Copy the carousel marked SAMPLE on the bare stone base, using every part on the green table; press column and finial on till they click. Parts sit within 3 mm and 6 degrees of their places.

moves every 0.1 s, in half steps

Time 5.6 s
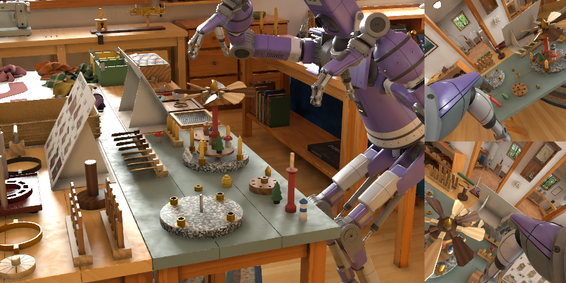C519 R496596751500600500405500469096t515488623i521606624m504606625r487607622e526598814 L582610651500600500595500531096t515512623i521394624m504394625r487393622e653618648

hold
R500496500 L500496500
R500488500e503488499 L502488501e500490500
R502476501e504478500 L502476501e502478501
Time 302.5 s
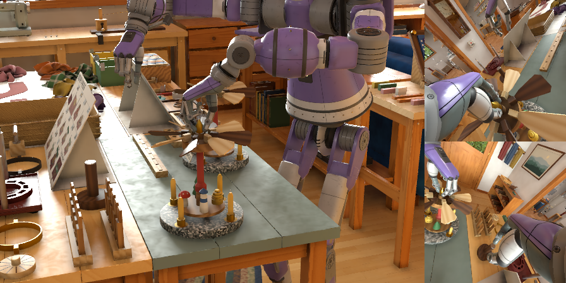C519 R443597658500600500463500407012t515528624i515566626m506544574r490541566e457554755 L491614606498600501598503480010t515466624i523442625m506441625r490457556e589567596

L500500500499502502500t500501500i500499500m500499500
Lt500501500i500499500m500498500
Lt500502500i500498500m500498500
Lt500502500i500498500m500498500
Lt500506500i500493500m500494500r500501502
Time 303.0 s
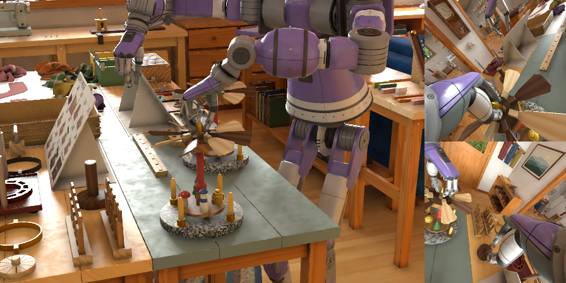C519 R443597658500600500463500407012t515528624i515566626m506544574r490541566e457554755 L491614606497600501598503479015t515469624i523439625m506439625r490457556e589567596

L500490500t500511500i500488500m500489500r500501505e501488498
L500476500i500488500m500489500r500501505
L500462500r500501506
L502458501r500501505
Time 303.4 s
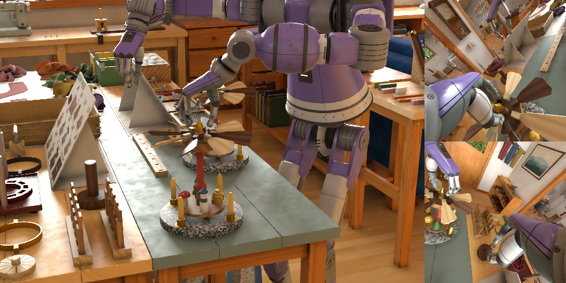C519 R443597658500600500463500407012t515528624i515566626m506544574r490541566e457554755 L491610606497600501598503479037t515479624i523427625m506427625r490458562e589564595

L503448497r500501504
L505432494
L514412484
L525392474e517448497
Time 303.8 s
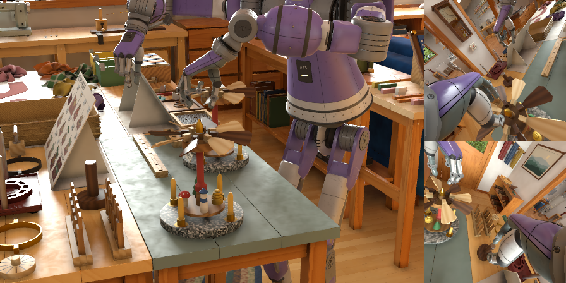C519 R443597658500600500463500407012t515528624i515566626m506544574r490541566e457554755 L492596605497600501598503479039t514480624i523426625m506426625r490459566e590558595

L545388459e531446495
L562400452e544456496
L583428439e564476495
L597458433e577490496
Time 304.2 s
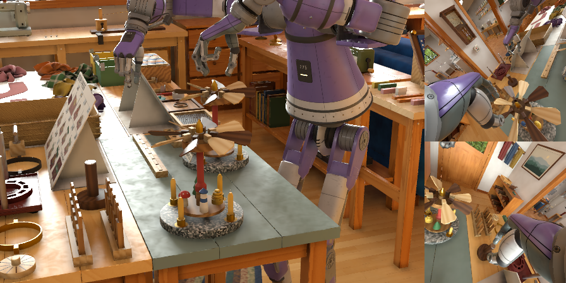C519 R443597658500600500463500407012t515528624i515566626m506544574r490541566e457554755 L505575595496600501598504479039t514480624i523426625m506426625r490459566e600549594

L592502439e576510498
L574522450
L552534464
L534530474501500498500
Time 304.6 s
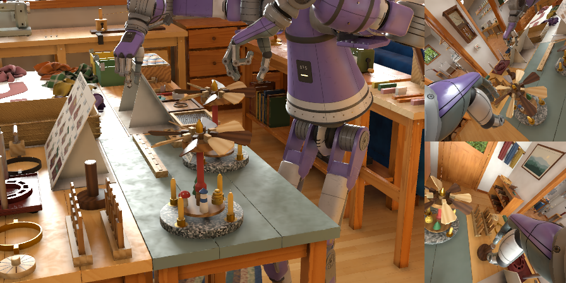C519 R443597658500600500463500407012t515528624i515566626m506544574r490541566e457554755 L521578584496600501598504479039t514480624i523426625m506426625r490459566e613552594

L515518487
L507510494
hold
hold
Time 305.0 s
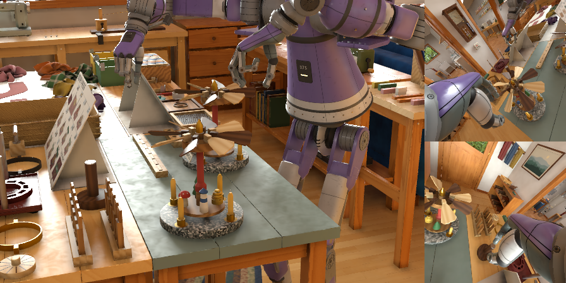C519 R443597658500600500463500407012t515528624i515566626m506544574r490541566e457554755 L523581582497600501598503479039t514480624i523426625m506426625r490459566e615554594

hold
hold
hold
hold
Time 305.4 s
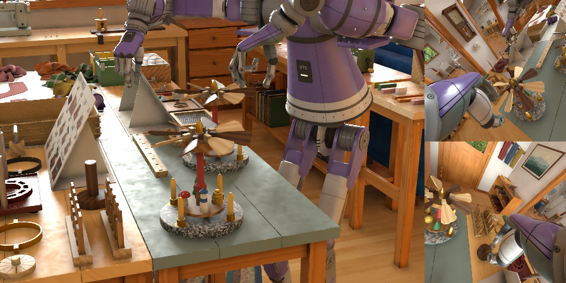C519 R443597658500600500463500407012t515528624i515566626m506544574r490541566e457554755 L523581583497600501598503479039t514480624i523426625m506426625r490459566e615554594

hold
hold
hold
hold
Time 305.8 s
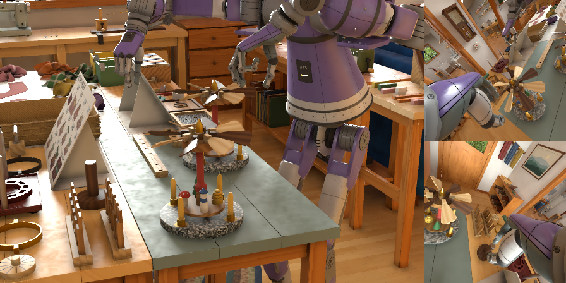C519 R443597658500600500463500407012t515528624i515566626m506544574r490541566e457554755 L523581583497600501598503479039t514480624i523426625m506426625r490459566e615554594

done
